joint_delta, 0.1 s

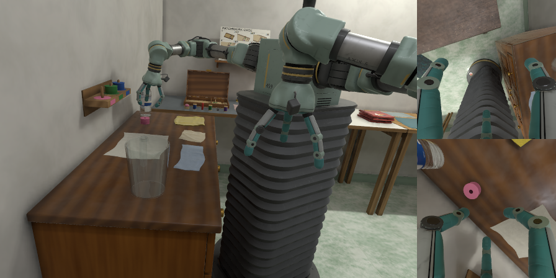R joints 109 79 -112 107 -128 96 97, 435 -500 280, 16 -12 -98, 13 99 -10, 71, tips 0 -44 146, 38 21 146, -38 22 146. L joints 93 67 -77 128 -124 127 2, 364 317 356, 0 0 -100, 97 -26 0, 142, tips 0 82 147, 71 -41 147, -71 -41 147. Torso joints 396. Base. Camera 776 696 565, -47 -81 -35, -88 47 7

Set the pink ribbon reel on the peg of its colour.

R443532491446506413507501t500500500i500500500m500500500 L500500500499500500500500
